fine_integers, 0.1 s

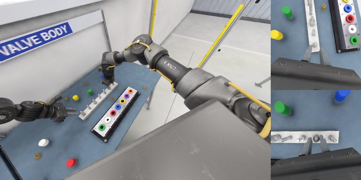R 662 -32 65, 19 19 -96, 71 -70 0, 26. L 500 223 100, 14 -50 -86, -96 -26 0, 26. Base. Camera 117 -31 658, 54 -26 -80, -43 -90 0
66232,-3155,6461,-27766,-11615,-3814,2618,49977,22346,10001,21853,-16688,6117,2562,0,0,0

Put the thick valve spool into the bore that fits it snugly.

66229,-3180,6478,-27767,-11606,-3821,18,49967,22333,10004,21852,-16688,6115,2562,23,-1,3
